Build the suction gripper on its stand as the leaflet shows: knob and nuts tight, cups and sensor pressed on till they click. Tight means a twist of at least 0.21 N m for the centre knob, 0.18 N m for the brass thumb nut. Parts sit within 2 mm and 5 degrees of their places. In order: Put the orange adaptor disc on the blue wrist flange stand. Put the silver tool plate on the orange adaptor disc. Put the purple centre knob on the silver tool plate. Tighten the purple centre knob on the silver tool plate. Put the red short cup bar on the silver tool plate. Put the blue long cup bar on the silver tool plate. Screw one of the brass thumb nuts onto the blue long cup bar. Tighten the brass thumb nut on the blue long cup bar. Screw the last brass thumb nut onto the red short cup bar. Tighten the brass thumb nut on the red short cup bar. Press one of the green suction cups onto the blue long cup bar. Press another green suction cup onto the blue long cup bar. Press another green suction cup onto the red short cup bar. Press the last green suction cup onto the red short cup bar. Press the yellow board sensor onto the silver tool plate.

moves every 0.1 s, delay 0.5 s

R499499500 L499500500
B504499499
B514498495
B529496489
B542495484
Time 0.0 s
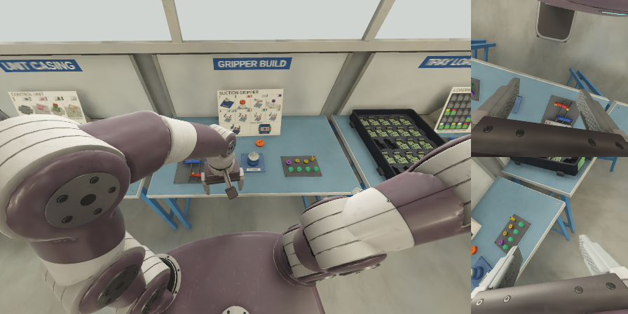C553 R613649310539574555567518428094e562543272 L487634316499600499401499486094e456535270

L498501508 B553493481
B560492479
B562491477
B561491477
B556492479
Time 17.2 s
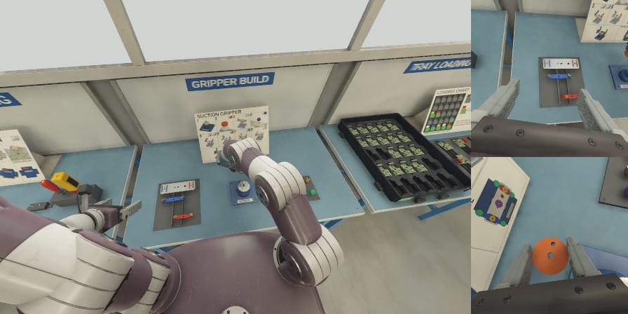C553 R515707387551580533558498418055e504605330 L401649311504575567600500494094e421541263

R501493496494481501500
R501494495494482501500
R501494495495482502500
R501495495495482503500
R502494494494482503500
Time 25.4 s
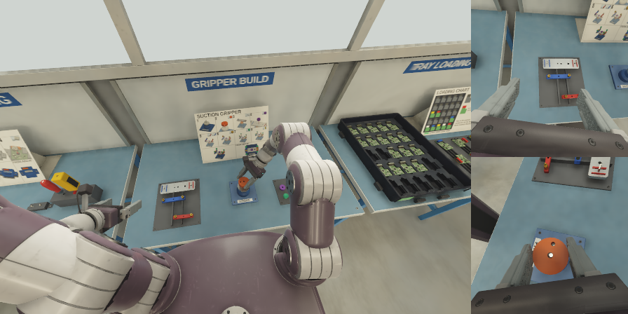C553 R506697356447579469449500586055e538593335 L401649311504575567600500494094e421541263

R501505499
R501504500
R501504500
R501505500
R501505499
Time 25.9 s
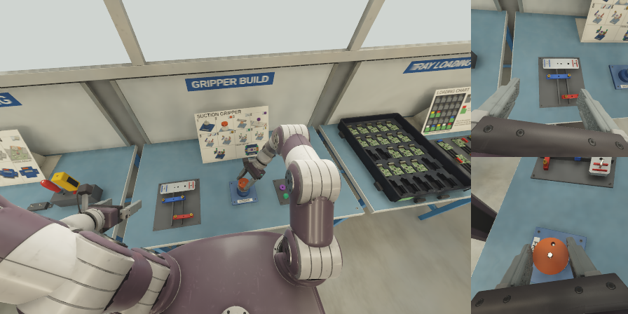C553 R506699356447579469449500586055e538596335 L401649311504575567600500494094e421541263

R501504499
R501504499
R501504500
R501504499
R501499500
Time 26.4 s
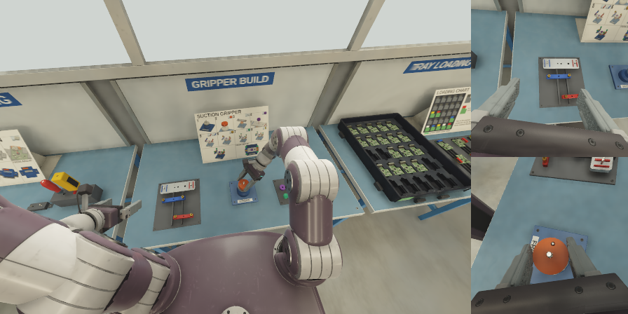C553 R506702356447579469449500586055e538599336 L401649311504575567600500494094e421541263

hold
hold
hold
hold
hold
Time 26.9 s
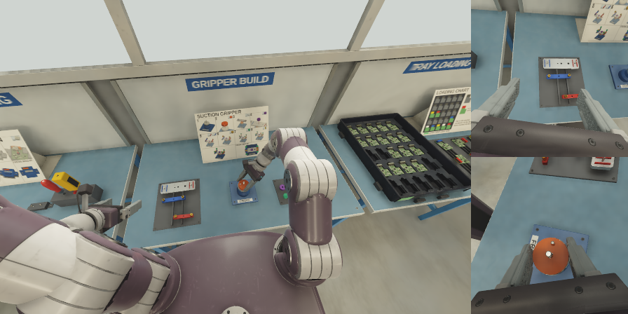C553 R506704356447579469449500586055e538600337 L401649311504574567600500494094e421541263

R501500499500500500513
hold
R501499499501500500500
hold
hold
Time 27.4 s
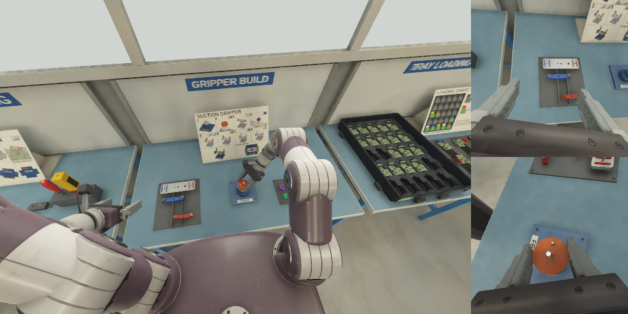C553 R506704356447579469449500586055e538600337 L401649311504575567600500494094e421541263

hold
hold
R500490499500500500506
R498482499
R486479499500501500500
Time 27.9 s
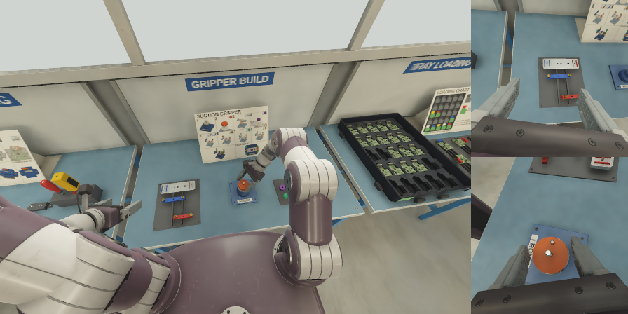C553 R506704356447579469449499586068e537599336 L401649311504575567600500494094e421541262

R471484500499503501500
R457493502499506502500
R449503503499507503500
R446509504499508503500
R445510503499508503500
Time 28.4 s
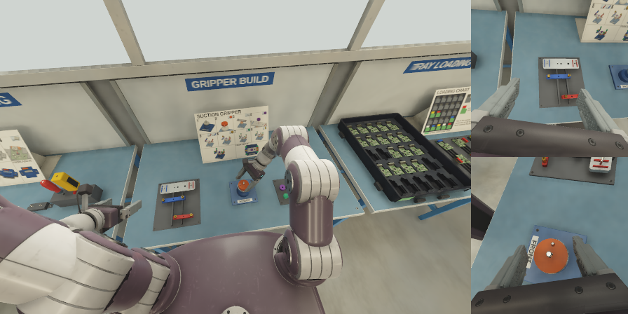C553 R506700356447579470449499586074e537596335 L401649311504575567600500494094e421541262

R446510504500508503500
R446510503500508503500
R446511503500508503500
R446510504500508503500
R449510504500508503500
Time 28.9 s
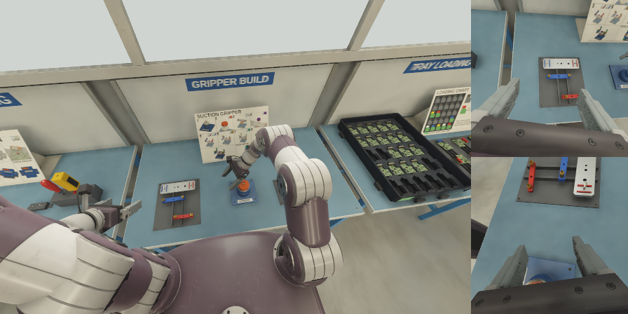C553 R484699358442577473458500591074e525597334 L401649311504575566600500494094e421541263

R453509503500508503500
R458508503500507502500
R463507502500506502500
R467506502500505502500
R471505502500505502500
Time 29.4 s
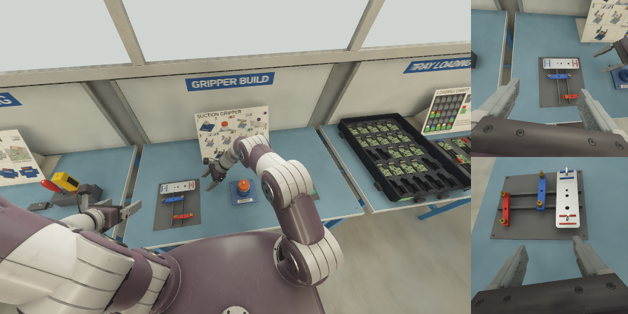C553 R456704360436575480470500595074e510606333 L401649311504575567600500494094e421541263

R476504502500504502500
R481504501500504502500
R485503501
R489502501501502501500
R494501500
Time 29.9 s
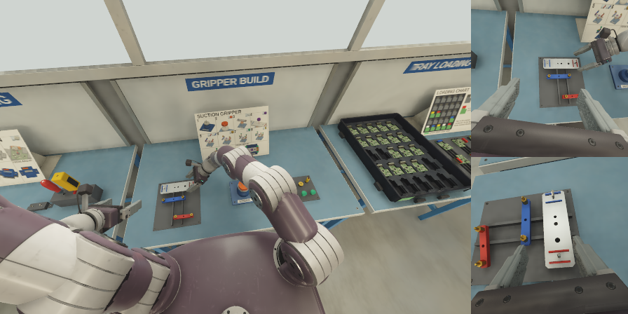C553 R434709362433573486480500598074e499616329 L401649311504575567600500494094e422541263

R498499500
hold
hold
hold
hold
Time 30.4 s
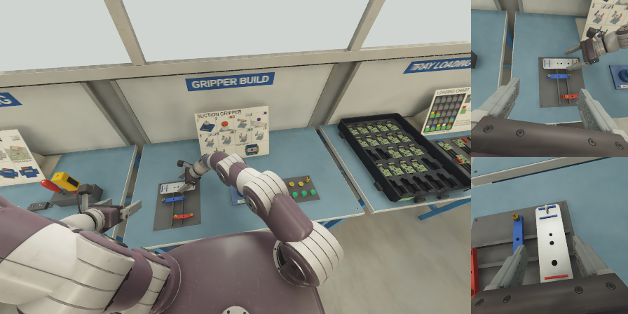C553 R424711363430571490486500599074e494623327 L401649311504575567600500494094e422541263

R502499500
R503499500
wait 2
R501499499
R500500499
R497504498499501500500
R494509498
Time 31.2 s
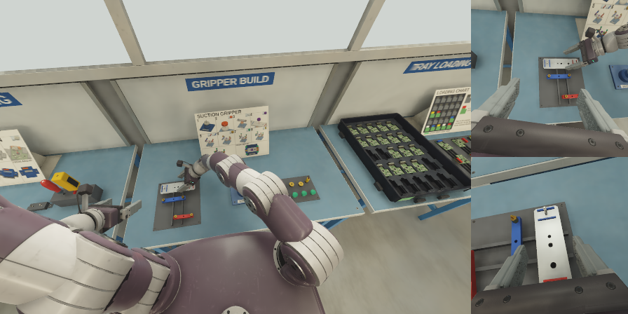C553 R424711363430571491486499599074e494623327 L401649311504575567600500494094e422541263

R494512498
R497513499
R500511499
R501508499
hold
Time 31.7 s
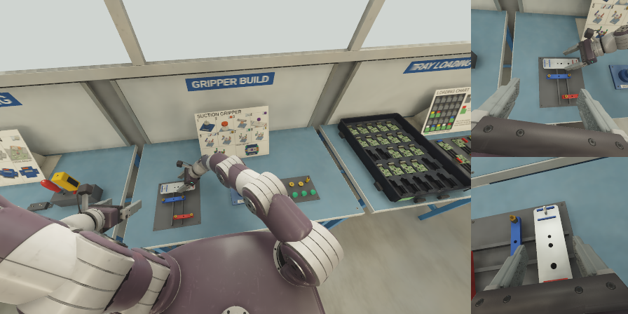C553 R423713363430571490487501599074e494624327 L401649311504575567600500494094e422541263

hold
hold
hold
R501499499500500500460
R501499499500500500460
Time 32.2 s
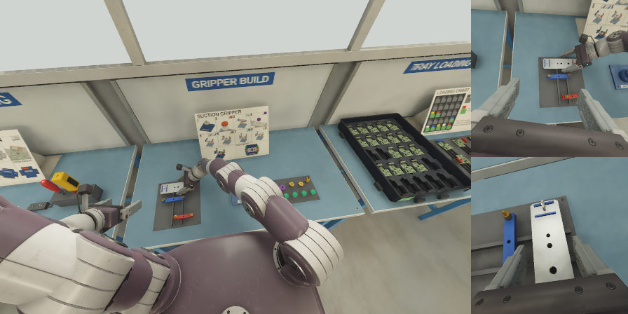C553 R421719363430571490487501599074e494632326 L401649311504575567600500494094e422541263

R501499499500500500460
R501500499500500500490
R501499499500500500490
R501499499500500500490
hold
hold
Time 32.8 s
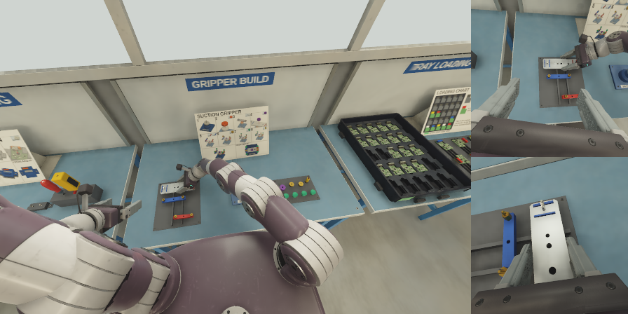C553 R421719363430571491487500599055e494633326 L401649311504575567600500494094e422541263

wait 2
R502491499
R503481499
R509471499
R519467496500500501500
R533469494
R545475492
R551481491
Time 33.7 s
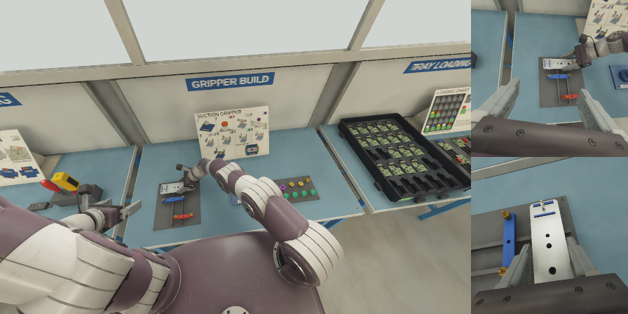C553 R421718363430571490487501599056e493632326 L401649311504575567600500494094e422541263

R552484491
R552485491
R552485491
R552485490
R553485490
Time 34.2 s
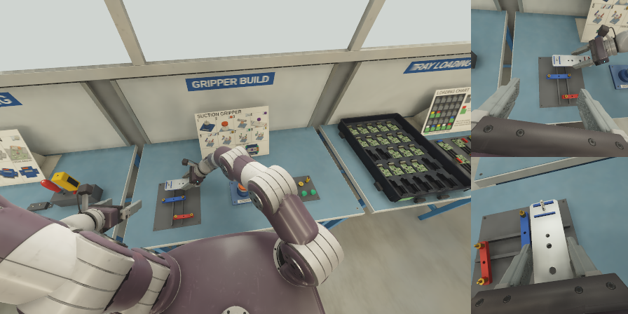C553 R434705361430571491488500599056e499611327 L401649311504575567600500494094e422541263

R553485491
R552485491
R552485491
R552485491
R551486491
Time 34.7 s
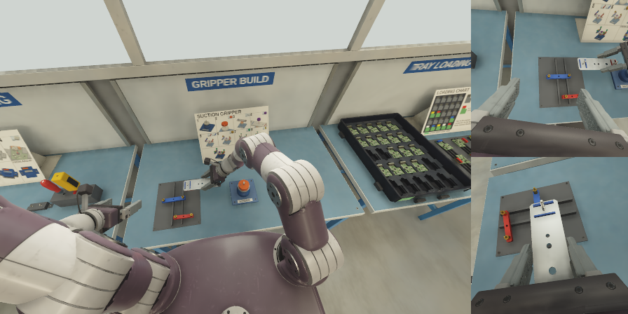C553 R460697356430571491487500599056e514597328 L401649311504575567600500494094e421541263

R550486491
R546487492
R543489492
R538492493501499500500
R534496494
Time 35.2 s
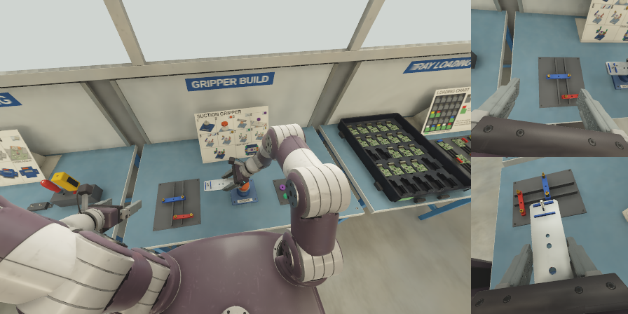C553 R487690351430571490487501599056e531587326 L401649311504575567600500494094e421541263

R527504495
R519511496
R510515498
R504515500
R501512500
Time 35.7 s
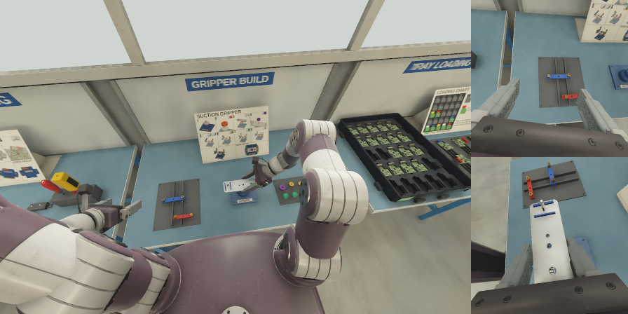C553 R510685347430570490487500599056e546581323 L401649311504575567600500494094e421541263

R500508499
R500504499
hold
hold
hold
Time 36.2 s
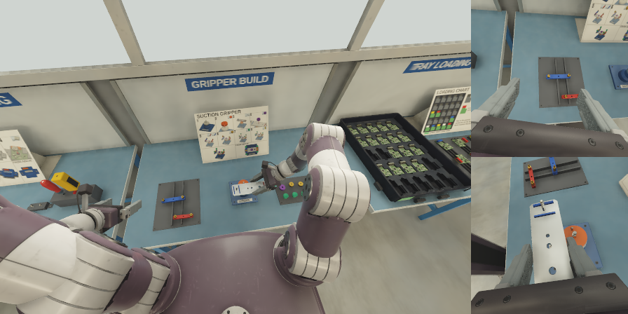C553 R518691346430570490486500599056e552586324 L401649311504575567600500494094e421541263

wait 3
R500498498
hold
hold
R500499499
R499499500
R496499506
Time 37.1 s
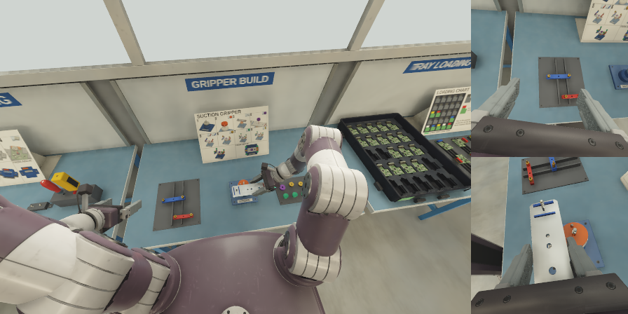C553 R518693346430571490486500599056e552588325 L401649311504575567600500494094e421541263

R492499511
R489499515
R488499515
R489499515
R490499513
R492499510
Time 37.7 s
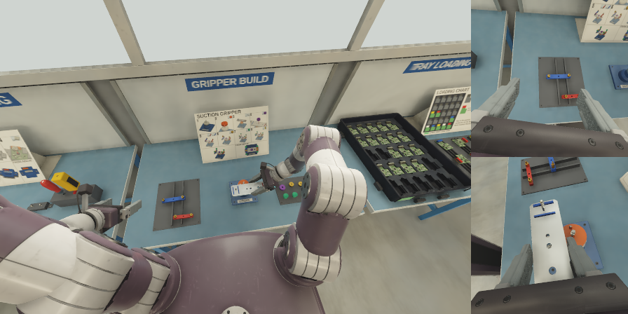C553 R517693347430571490486500599056e552588326 L401649311504575567600500494094e421541263

R494499508
R497500505
R499502502
hold
hold
